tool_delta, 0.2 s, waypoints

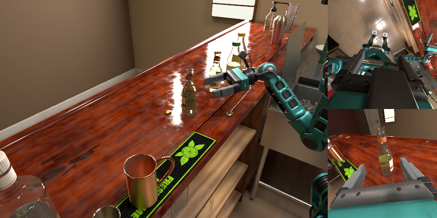R 165 405 775, -97 21 -12, -13 0 99, 94. L 275 57 359, 0 100 0, -12 0 99, 94. Camera 518, -2 54 84, 100 3 0

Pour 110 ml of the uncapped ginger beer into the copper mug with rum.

R485505526500500500500 L500500500
